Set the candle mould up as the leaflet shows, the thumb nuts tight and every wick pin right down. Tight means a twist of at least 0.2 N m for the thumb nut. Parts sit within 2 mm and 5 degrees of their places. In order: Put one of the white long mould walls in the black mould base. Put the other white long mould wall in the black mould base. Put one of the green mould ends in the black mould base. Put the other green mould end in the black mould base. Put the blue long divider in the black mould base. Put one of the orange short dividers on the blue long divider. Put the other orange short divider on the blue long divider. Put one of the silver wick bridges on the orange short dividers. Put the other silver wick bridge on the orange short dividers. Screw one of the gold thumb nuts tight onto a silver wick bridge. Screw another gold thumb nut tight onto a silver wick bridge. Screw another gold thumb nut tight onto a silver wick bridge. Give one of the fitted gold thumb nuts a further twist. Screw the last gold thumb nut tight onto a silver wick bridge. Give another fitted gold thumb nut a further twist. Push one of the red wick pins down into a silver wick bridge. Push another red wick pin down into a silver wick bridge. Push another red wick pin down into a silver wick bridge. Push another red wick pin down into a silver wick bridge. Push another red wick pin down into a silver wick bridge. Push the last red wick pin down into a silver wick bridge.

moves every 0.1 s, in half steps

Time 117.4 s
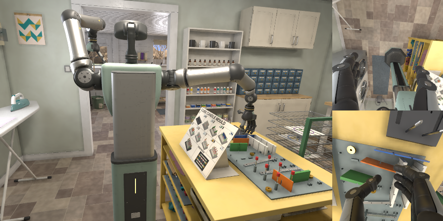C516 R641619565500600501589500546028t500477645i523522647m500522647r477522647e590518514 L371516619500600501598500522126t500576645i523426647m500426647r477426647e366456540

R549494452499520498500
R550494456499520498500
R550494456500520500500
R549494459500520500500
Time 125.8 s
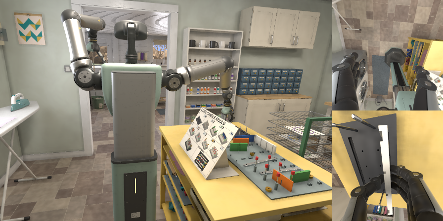C516 R626625622515599507404516479007t500486645i523511647m500511647r477511647e589508557 L371516619500600501598500522126t500576645i523426647m500426647r477426647e366455540

R497518497
R496504495
hold
hold
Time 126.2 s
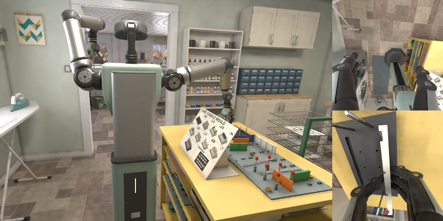C516 R626627622515599508404516479007t500486645i523511647m500511647r477511647e590510558 L370516619500600501598500522126t500576645i523426647m500426647r477426647e366455540

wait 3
R499498496
R499496496
R499496496
hold
hold
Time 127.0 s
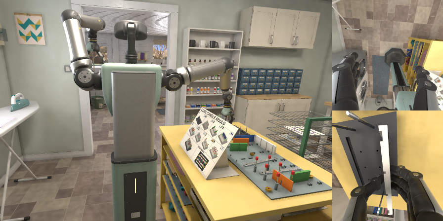C516 R626627622515599508404516479007t500486645i523511647m500511647r477511647e590510558 L370516619500600501598500522126t500576645i523426647m500426647r477426647e366455540

hold
R499500496497498503500
R496504495496498506500
R496506495498498505500
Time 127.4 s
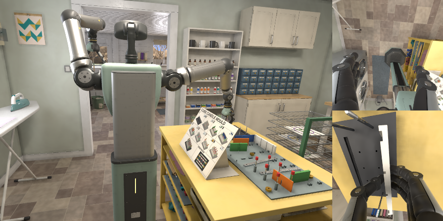C516 R626628622512599505403513478007t500486645i523511647m500511647r477511647e590511559 L370516619500600501598500522126t500576645i523426647m500426647r477426647e366455540

R495504493498498505500
R495504493498498505500
R495502493498498505500
hold
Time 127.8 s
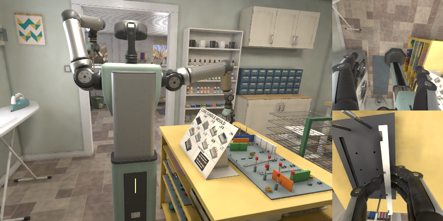C516 R626629622508600503403508477007t500486645i523511647m500511647r477511647e590514560 L370516619500600501598500522126t500576645i523426647m500426647r477426647e366455540

hold
hold
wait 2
R497500497
R497504497
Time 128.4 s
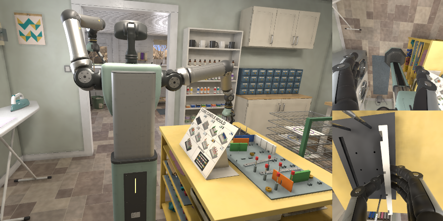C516 R626630622508600503403508477007t500486645i523511647m500511647r477511647e590514560 L370516619500600501598500522126t500576645i523426647m500426647r477426647e366455540

R496504495
R496504495
hold
hold
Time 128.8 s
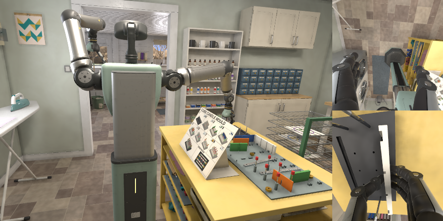C516 R626631622507600503403508477007t500486645i523511647m500511647r477511647e590516560 L371516619500600501598500522126t500576645i523426647m500426647r477426647e366455540

R498496490
R498496488
R497498491
R495500493499500498500
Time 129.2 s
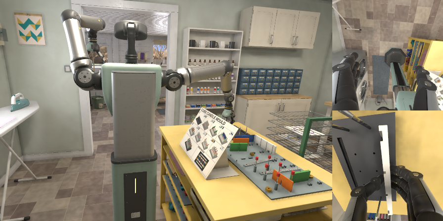C516 R626631621508600504403508477007t500486645i523511647m500511647r477511647e590515560 L370516619500600501598500522126t500576645i523426647m500426647r477426647e366455540

R495500493497500499500
R495498493497498499500
R494498494
R494498494499500498500
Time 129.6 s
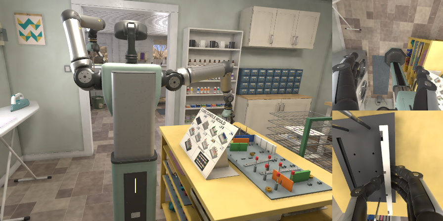C516 R626631622508600502403508476007t500486645i523511647m500511647r477511647e590516561 L370516619500600501598500522126t500576645i523426647m500426647r477426647e366455540

R494496494500500500500
R496496495499500503500
R501496497497498510500
R508498497497500514500
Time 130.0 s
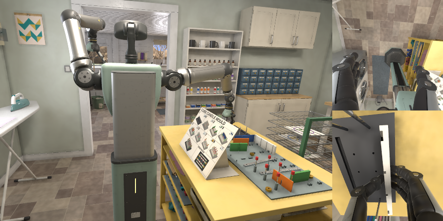C516 R627631622503600500403503476007t500486645i523511647m500511647r477511647e590518562 L370516619500600501598500522126t500576645i523426647m500426647r477426647e366455540

R525494499499504509500e506612521
R513500489498504511500e497642522
R476512475494498517500e490630531
R462516467492496514500e485578524
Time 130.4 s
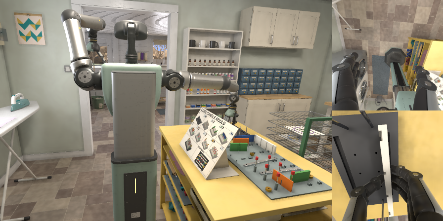C516 R629632623492600497403492477007t500486645i523511647m500511646r477511646e590538566 L371516619500600501598500522126t500576645i523426647m500426647r477426647e366455540

R472506476
hold
hold
R488496483
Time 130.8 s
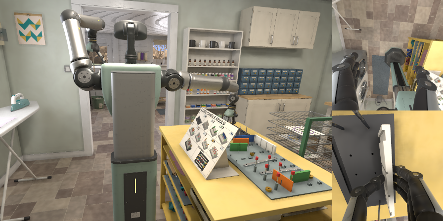C516 R627632622492600496403491476007t500486645i523511647m500511647r477511646e590540567 L370516619500600501598500522126t500576645i523426647m500426647r477426647e366456540

R486488484502502499500
R486484486
R486482486502502499500
R484488485
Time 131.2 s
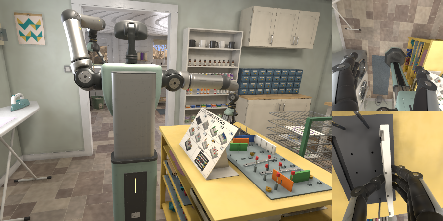C516 R627629623491600497403490477008t500486645i523511647m500511647r477511646e590538566 L371516619500600501598500522126t500576645i523426647m500426647r477426647e366456540

hold
R489498481502500499500
R489498481
hold
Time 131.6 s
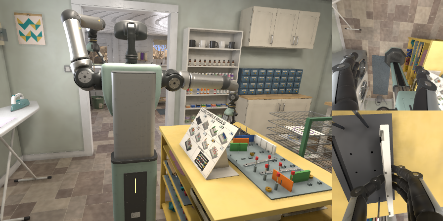C516 R627630623491600497403490477008t500486645i523511647m500511647r477511646e590538566 L371516619500600501598500522126t500576645i523426647m500426647r477426647e366456540

hold
hold
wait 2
R489496483e495512508
hold
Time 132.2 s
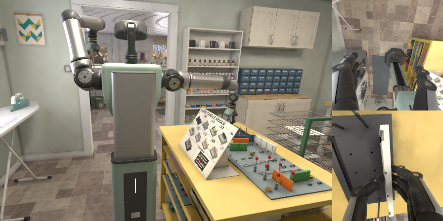C516 R627630623491599496403490477008t500486645i523511647m500511647r477511646e591537566 L370516619500600501598500522126t500576645i523426647m500426647r477426647e366456540

R490494489503500497500i500493497r500495498
R491498486503500497500
R493498488
hold
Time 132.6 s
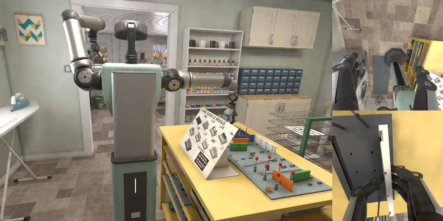C516 R627629623492600498403491477008t500486645i523511647m500511647r477511646e591535565 L370516619500600501598500522126t500576645i523426647m500426647r477426647e366456540

R491500488e493528515
R491498488e495522515
Re494524519
R493496492
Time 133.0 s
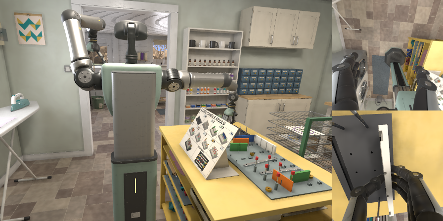C516 R627629623492600498403491477008t500486645i523511647m500511647r477511646e591534564 L371516619500600501598500522126t500576645i523426647m500426647r477426647e366456540

R493498492502500499500
hold
R495498491
Re491526527
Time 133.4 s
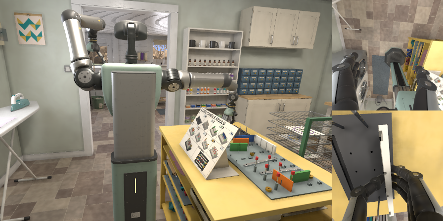C516 R627629623491600498403491477008t500486645i523511647m500511647r477511646e591534564 L370516619500600501598500522126t500576645i523426647m500426647r477426647e366456540

R495498491
Re491526527
Re492526524
Re492526524
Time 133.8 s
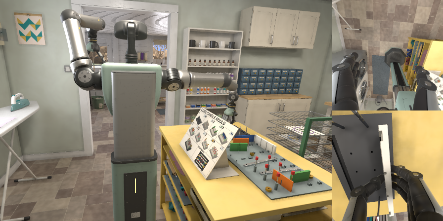C516 R627629623491600498403491477008t500486645i523511647m500511647r477511646e591534564 L370516619500600501598500522126t500576645i523426647m500426647r477426647e366455540

Re491526527
Re491524527
R495500491504500492500
R492502490509500484500e506494481
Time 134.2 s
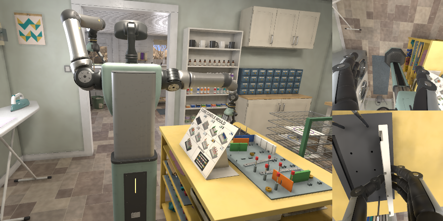C516 R627629623493600499403493477008t500486645i523511647m500511647r477511646e592533562 L371516619500600501598500522126t500576645i523426647m500426647r477426647e366455540

R491504488509500484500e506502481
R494502494e500540500 Le530504530
R497502497
hold
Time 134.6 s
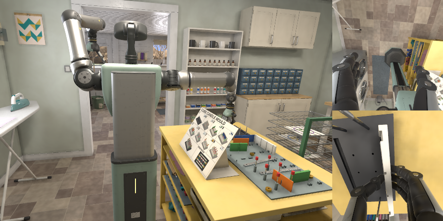C516 R627631621500600502403501477008t500486645i523511647m500511647r477511646e593533555 L370516619500600501598500522126t500576645i523426647m500426647r477426647e367456540

R494500500
R496496495
R496498489
R495500493500500500500
